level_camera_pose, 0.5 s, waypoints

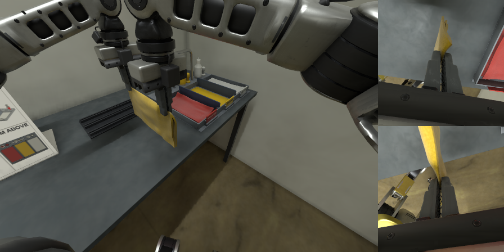R -60 190 276, 0 100 -1, 71 0 71, 4. L -199 190 415, 0 100 0, 71 0 70, 4. Base. Head 12 42. Camera 1222, 0 67 74, 100 0 0
R485548319500600499571500571004 L450548354500600500571500570004 B500500500 E500500

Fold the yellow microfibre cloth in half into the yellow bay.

R485548319500600499571500571000 L450548354500600500571500570002 B500500372
